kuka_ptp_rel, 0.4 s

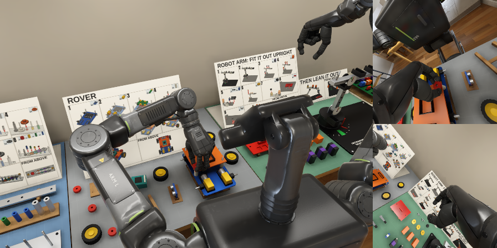R joints 141 56 -75 76 103 -105 4, 461 -351 409, 0 0 -100, 91 42 1, 17, tips 15 24 124, 15 69 126, 6 44 74, -10 40 66, -21 40 59. L joints 111 24 -92 94 137 -93 -91, 380 43 103, 0 0 -100, 96 29 0, 17, tips 15 -30 125, 24 -62 126, 7 -62 125, -10 -43 56, -22 -42 51. Torso joints 178. Base. Camera -156 249 758, 73 -23 -64, -30 -95 0

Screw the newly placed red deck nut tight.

R: PTP_REL {A1 -0.30, A2 0.14, A3 -0.09, A4 0.34, A5 0.02, A6 0.25, A7 0.11}
R: GRIP(17.9)
L: PTP_REL {A1 0.95, A2 -8.24, A3 -1.38, A4 -4.03, A5 -3.09, A6 -13.65, A7 -23.12}
L: GRIP(2.8)
SET_torso({t1 1.6})
